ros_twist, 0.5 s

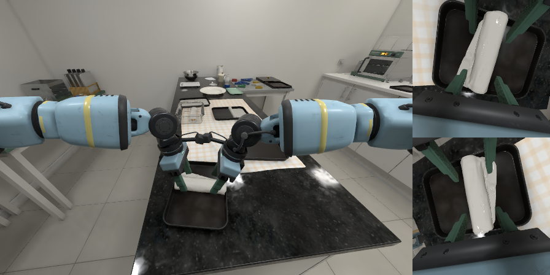R 495 -27 36, -3 36 -93, 99 -9 -7, 62. L 503 69 37, -8 -23 -97, -99 9 6, 62. Base. Head 0 35. Camera 208 0 412, 82 0 -57, 0 -100 0

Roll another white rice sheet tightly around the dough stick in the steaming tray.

right_twist: {linear: {x: -0.001, y: 0.009, z: -0.026}, angular: {x: 0.00, y: -0.02, z: 0.00}}
right_gripper: {position: 0.062}
left_twist: {linear: {x: -0.001, y: -0.008, z: -0.026}, angular: {x: -0.02, y: -0.02, z: 0.00}}
left_gripper: {position: 0.062}
cmd_vel: {linear: {x: 0.000, y: 0.000}, angular: {z: 0.000}}
head: {pan: 0.00, tilt: 0.00}
